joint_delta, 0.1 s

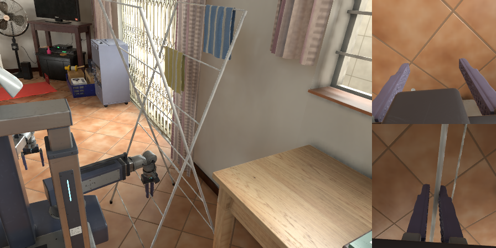R joints 81 6 6 0 -90 -81, 118 -577 339, 0 0 -100, 0 100 0, 13. L joints -19 120 120 0 -90 19, 654 -42 339, 0 0 -100, 0 -100 0, 80. Torso joints 88. Camera -990 -148 1343, 78 -45 -43, -47 -88 5

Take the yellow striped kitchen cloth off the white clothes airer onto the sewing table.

R500500500500500500487
